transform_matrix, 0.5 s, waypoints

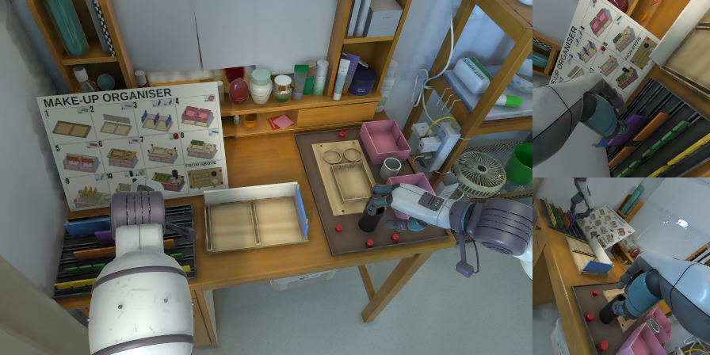R 526 -11 875, 39 7 -92, 80 48 38, 30, tips 21 32 153, 30 83 155, 6 83 154. L 735 513 850, 14 35 -93, -94 35 -1, 19, tips 21 -38 154, 30 -78 155, 5 -78 155. Base. Camera 223 442 1605, 55 -26 -79, -39 -92 4
right matrix: -0.463 0.795 0.391 0.526 0.877 0.475 0.073 -0.011 -0.128 0.377 -0.917 0.875; gripper: 0.030; thumb: 0.021 0.032 0.153; index: 0.030 0.083 0.155; middle: 0.006 0.083 0.154
left matrix: -0.324 -0.936 0.142 0.735 -0.869 0.353 0.346 0.513 -0.374 -0.011 -0.928 0.850; gripper: 0.019; thumb: 0.021 -0.038 0.154; index: 0.030 -0.078 0.155; middle: 0.005 -0.078 0.155
base: 0.000 0.000 0.000

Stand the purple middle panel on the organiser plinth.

left matrix: -0.216 -0.972 0.097 0.744 -0.898 0.237 0.371 0.545 -0.383 -0.007 -0.924 0.842; thumb: 0.022 -0.038 0.154
